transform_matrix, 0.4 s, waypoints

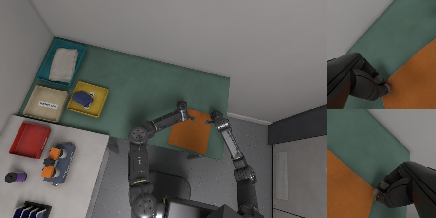R 628 -119 48, -3 0 -100, 100 -6 -3, 0, tips 12 38 104, 18 44 106, 3 42 105, -11 44 103, -23 45 92. L 636 88 48, -3 0 -100, -100 6 3, 0, tips 12 -33 105, 15 -36 103, 4 -43 106, -10 -38 102, -23 -40 92. Base. Camera 217 255 1213, 32 -4 -95, 21 -97 11
right matrix: 0.058 0.998 -0.032 0.628 0.998 -0.058 0.002 -0.119 0.000 -0.032 -0.999 0.048; gripper: 0.000; thumb: 0.012 0.038 0.104; index: 0.018 0.044 0.106; middle: 0.003 0.042 0.105; ring: -0.011 0.044 0.103; little: -0.023 0.045 0.092
left matrix: -0.064 -0.997 -0.030 0.636 -0.998 0.064 0.002 0.088 0.000 0.030 -1.000 0.048; gripper: 0.000; thumb: 0.012 -0.033 0.105; index: 0.015 -0.036 0.103; middle: 0.004 -0.043 0.106; ring: -0.010 -0.038 0.102; little: -0.023 -0.040 0.092
base: 0.000 0.000 0.000

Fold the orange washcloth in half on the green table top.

right matrix: 0.017 0.999 -0.037 0.643 1.000 -0.017 0.000 -0.111 -0.001 -0.037 -0.999 0.035; gripper: 0.040; thumb: 0.013 0.013 0.105; index: 0.018 0.065 0.105; middle: 0.004 0.065 0.105; ring: -0.010 0.067 0.102; little: -0.023 0.066 0.092
left matrix: -0.064 -0.997 -0.030 0.636 -0.998 0.064 0.002 0.089 0.000 0.030 -1.000 0.048; thumb: 0.015 -0.052 0.098; index: 0.016 -0.031 0.101; middle: 0.004 -0.037 0.104
